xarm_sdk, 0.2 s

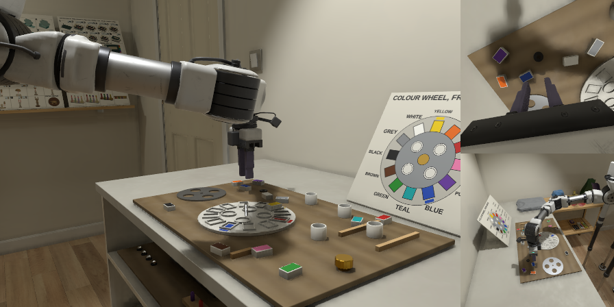R 779 205 66, 0 0 -100, -10 -99 0, 30. Base. Camera 285 -664 273, 45 88 -15, 89 -46 -3
arm.set_servo_cartesian([779.2, 204.5, 65.6, 179.8, 0.2, -5.8])
arm.set_gripper_position(232)
base.move(0.0, 0.0, 0.0)

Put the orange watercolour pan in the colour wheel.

arm.set_servo_cartesian([792.0, 270.0, 61.6, 179.8, -0.3, -9.3])
base.move(-0.2, 0.0, 0.0)
